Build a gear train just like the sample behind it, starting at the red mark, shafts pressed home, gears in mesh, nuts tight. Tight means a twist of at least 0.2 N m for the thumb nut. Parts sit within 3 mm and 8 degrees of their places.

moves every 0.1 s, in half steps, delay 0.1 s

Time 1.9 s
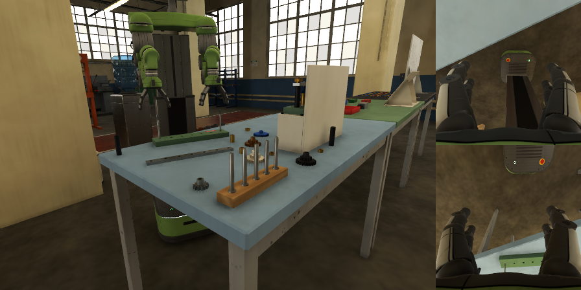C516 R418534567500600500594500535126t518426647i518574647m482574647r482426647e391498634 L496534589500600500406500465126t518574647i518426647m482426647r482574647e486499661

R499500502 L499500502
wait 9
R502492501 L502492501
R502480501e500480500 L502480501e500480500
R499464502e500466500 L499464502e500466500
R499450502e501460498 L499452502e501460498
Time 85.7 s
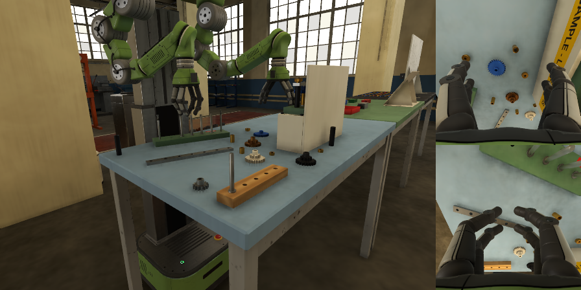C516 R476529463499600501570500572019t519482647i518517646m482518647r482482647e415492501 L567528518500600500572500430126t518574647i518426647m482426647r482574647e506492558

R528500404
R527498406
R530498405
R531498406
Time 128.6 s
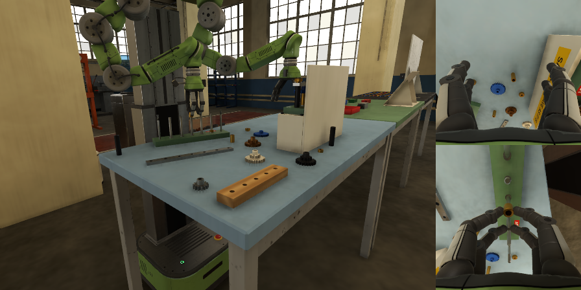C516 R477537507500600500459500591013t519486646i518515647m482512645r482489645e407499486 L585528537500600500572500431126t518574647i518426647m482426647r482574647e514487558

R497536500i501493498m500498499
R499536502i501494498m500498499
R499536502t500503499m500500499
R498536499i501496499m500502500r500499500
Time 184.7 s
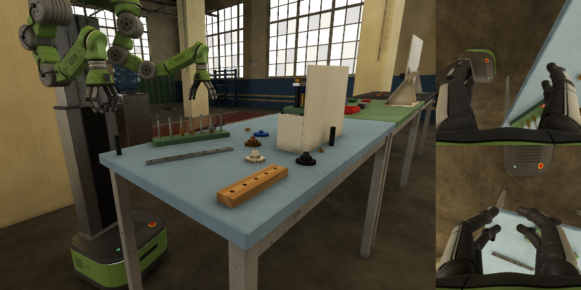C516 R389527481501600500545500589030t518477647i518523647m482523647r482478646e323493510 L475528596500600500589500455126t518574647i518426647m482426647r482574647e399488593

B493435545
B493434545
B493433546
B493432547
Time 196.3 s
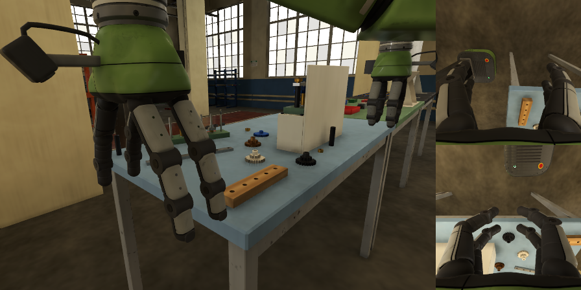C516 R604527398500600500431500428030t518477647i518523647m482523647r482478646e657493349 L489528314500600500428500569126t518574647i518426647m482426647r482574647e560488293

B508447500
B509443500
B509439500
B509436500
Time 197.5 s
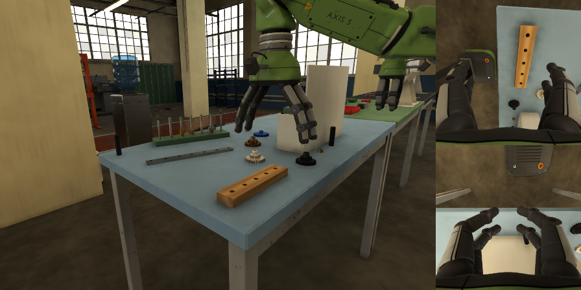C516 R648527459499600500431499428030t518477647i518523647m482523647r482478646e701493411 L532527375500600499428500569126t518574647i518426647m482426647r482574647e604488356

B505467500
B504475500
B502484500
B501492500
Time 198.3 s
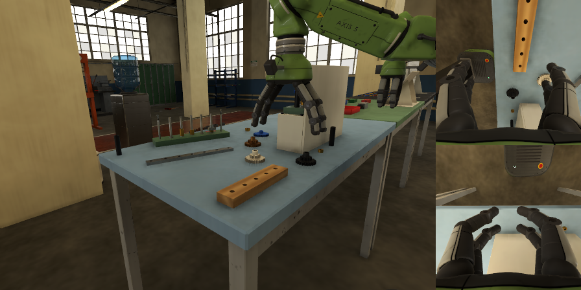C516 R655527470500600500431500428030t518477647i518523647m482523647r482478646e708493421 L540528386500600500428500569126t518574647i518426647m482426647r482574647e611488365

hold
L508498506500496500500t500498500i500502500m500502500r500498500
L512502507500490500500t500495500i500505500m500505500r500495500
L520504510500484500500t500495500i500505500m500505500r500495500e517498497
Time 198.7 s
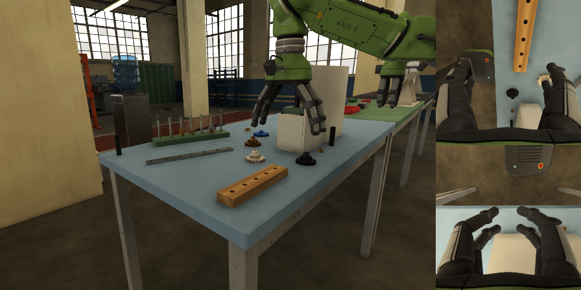C516 R656527471499600500431500428030t518477647i518523647m482523647r482478646e708493421 L541528387500600500425500566126t518572647i518428647m482428647r482572647e612488365

L525506513503480500500t500493500i500506500m500506500r500493500
L530506520503474500500t500490500i500510500m500510500r500490500
L537510524503468500500t500499501i500504501m500504501r500496501e525510496
L540508527503464500500t500496501i500510502m500510502r500491502
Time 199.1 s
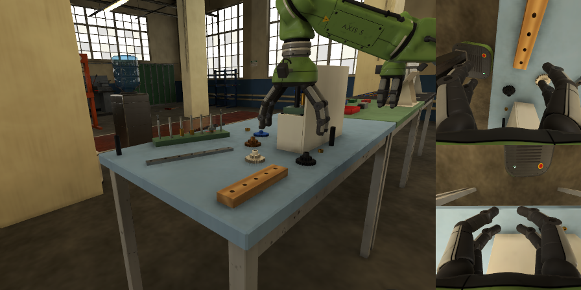C516 R656527470500600500431500428030t518477647i518523647m482523647r482478646e708493421 L547530391500600501414500551109t518563647i518438647m482438647r482562647e617489365

L542508528503464500500t500501500i500502500m500502500r500498500e528508493
L542508528503464500500t500493499i500507499m500507499r500492499
L541508525503466500500t500491499i500507499m500507499r500493499
L541510525504464498500t500490499i500509499m500509499r500491499
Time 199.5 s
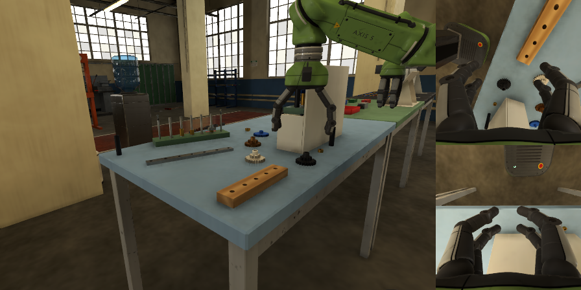C516 R656527470499600500431500428030t518477647i518523647m482523647r482478646e708493421 L556531397499600503403499526098t518558647i518444647m482444647r482555647e623492363

L538510526504464498500t500492500i500510500m500510500r500489500
L538510526503464500500t500493500i500511500m500511500r500489500
L540510527501464498500t500493500i500511500m500511500r500489500
L540510527502466497500t500493500i500511500m500511500r500489500
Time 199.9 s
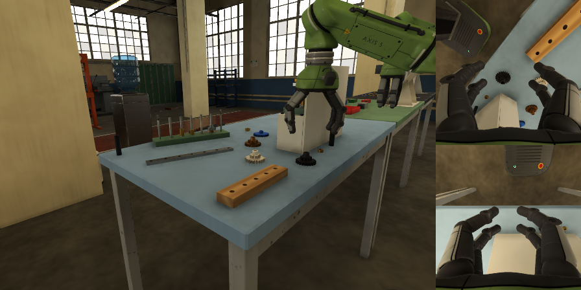C516 R656527470499600500431500428030t518477647i518523647m482523647r482478646e708493421 L563534402499600504400498502079t518549647i518454647m482454647r482545647e627496361

L540510527504466498500t500493500i500512500m500512500r500489500
L540512527503464500500t500492500i500510500m500510500r500490500
L539514528503464500500t500492500i500506500m500506500r500494500
L543516539504466498500t500489500i500506500m500506500r500494500
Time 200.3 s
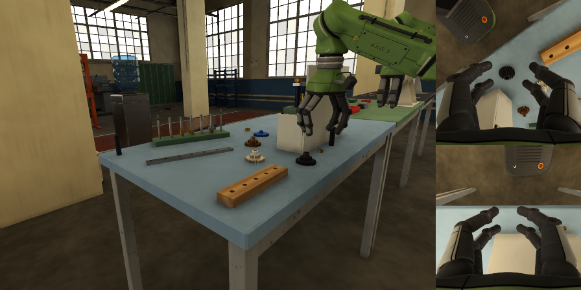C516 R656527470499600500431500428030t518477647i518523647m482523647r482478646e708493421 L573536409497600506404499473055t518539647i518468647m482468647r482532647e630501359

L549522548504466498500t500488500i500506500m500506500r500494500
L553530559503468500500t500488500r500494500
L558538567502468501500t500495500i500506500m500506500r500494500
L558540570503468500500t500495500i500505500m500505500
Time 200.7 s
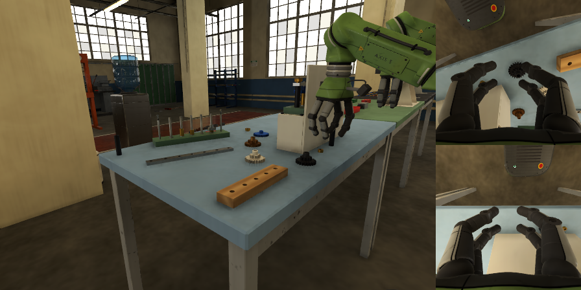C516 R656527470499600500431500428030t518477647i518523647m482523647r482478646e708493421 L584543422496600506413499450036t518526647i518473647m482473647r482526647e629506359

L557540571504468501500t500497499i500506498m500506498r500494498
L554538569504468501500t500498500i500502500m500502500r500499500
L545536563503470500500t500499500
L528536553503480500500
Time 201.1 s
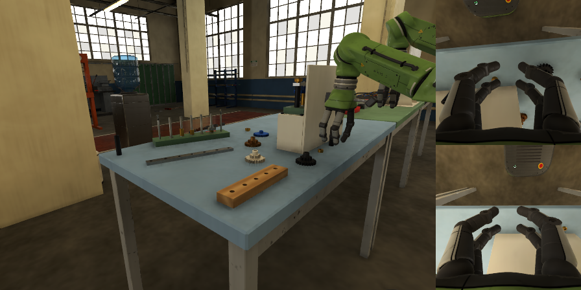C516 R656527470499600500431500428030t518477647i518523647m482523647r482478646e708493421 L594551435493600506426499433030t518524646i518478646m482478646r482522646e627510364

L514536542
L502528528
L495520516503500500500
L495510506
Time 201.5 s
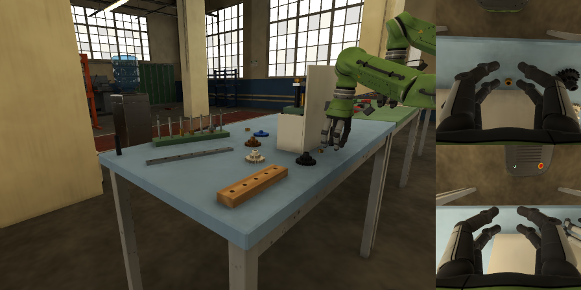C516 R656527471499600500431500428030t518477647i518523647m482523647r482478646e708493421 L597558443493600506430500429030t518523647i518477647m482477647r482523647e626511369

hold
hold
hold
hold
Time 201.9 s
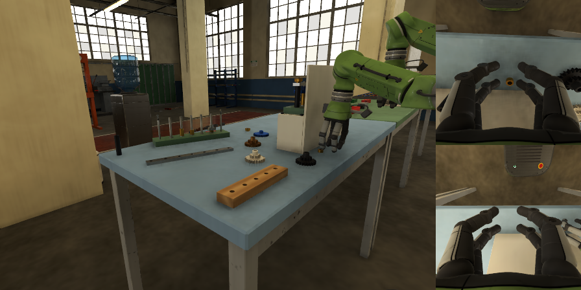C516 R656527471499600500431500428030t518477647i518523647m482523647r482478646e708493421 L596558444493600507430500428030t518523647i518477647m482477647r482523647e625511369

hold
L498500496
hold
hold
hold
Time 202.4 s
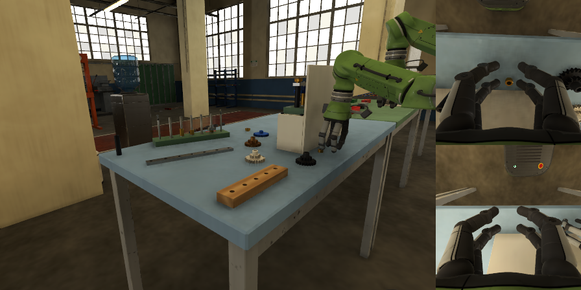C516 R656527471499600500431500428030t518477647i518523647m482523647r482478646e708493421 L596558444493600507430500429030t518523647i518477647m482477647r482523647e625511369

L496502502498500499500t500499500r500499500
L490506503497500498500i500502500m500502500r500498500
L488508503496500495500i500501500m500501500r500499500
L488506506496502495500i500502500m500502500r500498500
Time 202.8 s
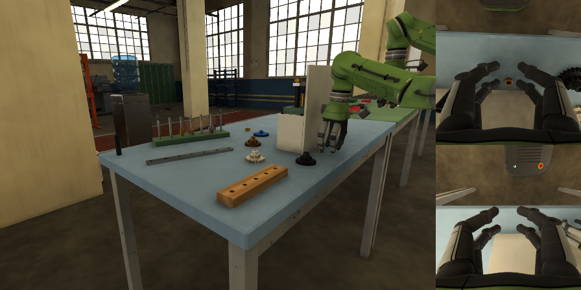C516 R656527470499600500431500428030t518477647i518523647m482523647r482478646e708493421 L594559444495600505430500429029t518523647i518478647m482478647r482522647e624511371

L491508506i500500499m500500499r500500499
L492508504498500499500
Li500499500m500499500
L500500500
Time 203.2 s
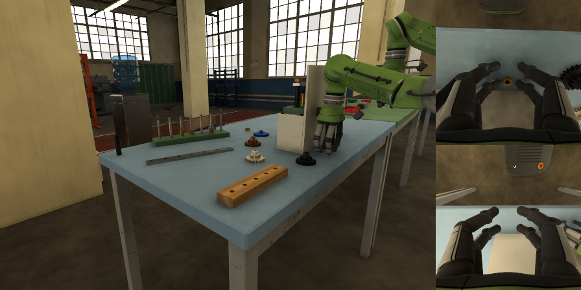C516 R656527471499600500431500428030t518477647i518523647m482523647r482478646e708493421 L592561445497600503430500429028t518522647i518479646m482479646r482522646e623511373

Lr500500501
hold
hold
L501500498
L503502500
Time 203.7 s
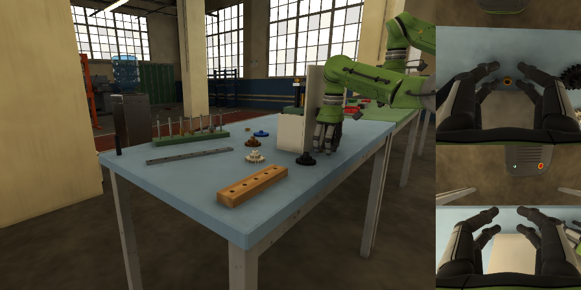C516 R656527471499600500431500428030t518477647i518523647m482523647r482478646e708493421 L592562446497600503430500429029t518522647i518478647m482478647r482522647e623511373

L504504501
L502504501
L501504498
hold
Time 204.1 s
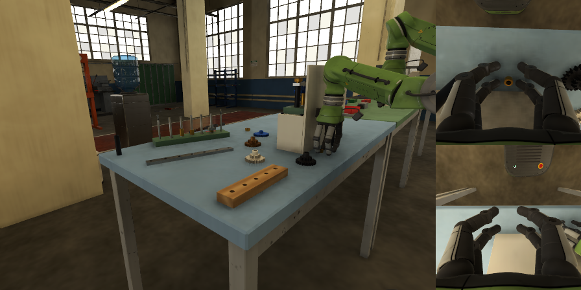C516 R656527470499600500431500428030t518477647i518523647m482523647r482478646e708493421 L593562446497600504430500429028t518522647i518479646m482478647r482522647e623511374

hold
Lt500499500
L501502496
hold
L502502497
Lt500497500i500502501m500503500r500496500
Lt500495500i500504500m500505500r500494500
Li500505500m500505500
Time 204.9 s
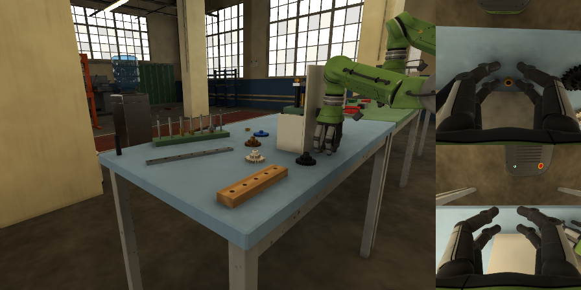C516 R656527471499600500431500428030t518477647i518523647m482523647r482478646e708493421 L593562446497600504430501429022t518518646i518480647m482480647r482518647e623511373

Lt500495500i500505500m500505500r500495500
Li500505500m500505500
Li500502500m500503499r500496499
Lt500496498i500507497m500508497r500491496
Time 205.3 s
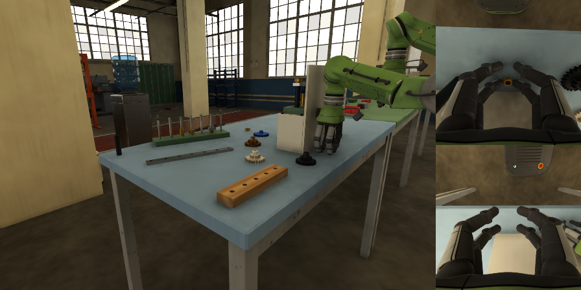C516 R656527471499600500431500428030t518477647i518523647m482523647r482478646e708493421 L593562446497600504430501429014t518515646i518484646m482484647r482515647e623511373

Lt500493497i500511496m500513495r500486495
Lt500493497i500511496m500513495r500486495
Lr500487495
Li500503499r500488495
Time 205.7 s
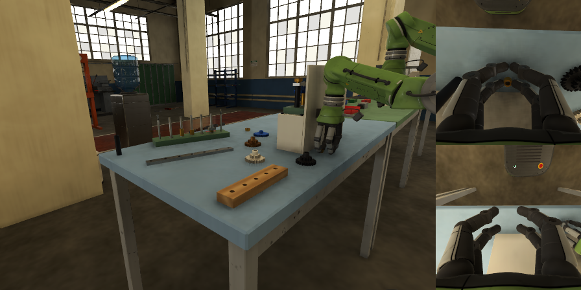C516 R656527471499600500431500428030t518477647i518523647m482523647r482478646e708493421 L593562446497600503430500429000t518508644i518494643m482485646r482513646e623511373

Lt500506503i500492504m500501501r500501501
L501494498
L502490497
L504490495m500503500
L502490494m500503499r500499499
